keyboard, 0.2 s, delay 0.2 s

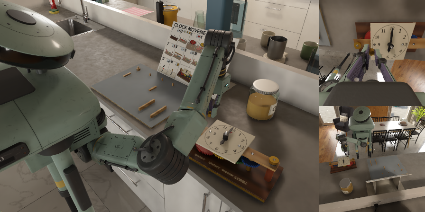R 151 526 662, -1 100 0, 75 1 -67, 13. Base. Camera 719, -3 60 80, 100 5 0

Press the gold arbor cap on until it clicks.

> d13 f13 s12 x6
